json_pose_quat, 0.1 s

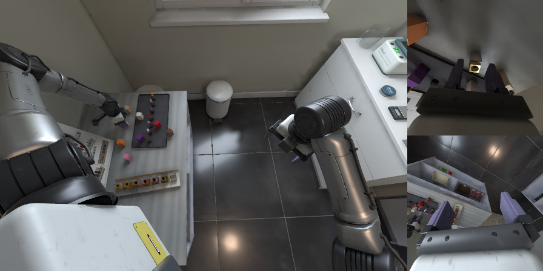R 493 18 382, 0 0 -100, 0 -100 0, 94. L 146 657 52, 0 0 -100, 27 96 0, 44. Base. Camera 198 45 857, 26 30 -92, 76 -65 0
{"right": {"position": [0.493, 0.018, 0.382], "rotation": [0.000, 1.000, 0.000, 0.000], "gripper": 0.094}, "left": {"position": [0.146, 0.657, 0.052], "rotation": [0.000, -0.137, -0.991, 0.002], "gripper": 0.044}, "base": [0.000, 0.000, 0.000]}

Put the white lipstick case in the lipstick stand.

{"left": {"position": [0.146, 0.656, 0.035], "rotation": [0.000, -0.137, -0.991, 0.000]}}
